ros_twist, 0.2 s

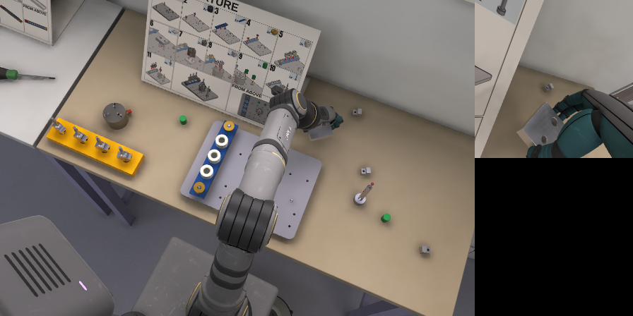R 560 -22 65, 0 0 -100, 70 -71 0, 52, tips 17 10 105, 18 76 105, 3 74 106. Base. Camera 9 -63 1126, 34 16 -93, 44 -90 1

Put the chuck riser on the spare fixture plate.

twist: {linear: {x: -0.048, y: 0.022, z: 0.029}, angular: {x: 0.02, y: 0.01, z: 0.68}}
gripper: {position: 0.038}
thumb: {thumb_x: 0.000, thumb_y: 0.000, thumb_z: 0.000}
index: {index_x: 0.000, index_y: 0.000, index_z: 0.000}
middle: {middle_x: 0.000, middle_y: 0.000, middle_z: 0.000}
cmd_vel: {linear: {x: 0.000, y: 0.000}, angular: {z: 0.00}}
